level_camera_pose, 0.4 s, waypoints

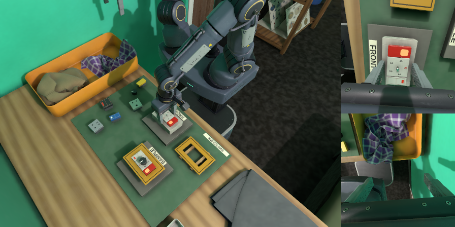R -250 596 960, 0 100 0, -67 0 74, 110. L -13 791 511, 0 100 -1, -75 -1 -66, 58. Base. Camera 866, 0 84 55, 100 0 0
R438649490500600500433500574110 L497698378500600499425499434058 B500500500

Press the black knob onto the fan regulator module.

L496694378499600498425499434058
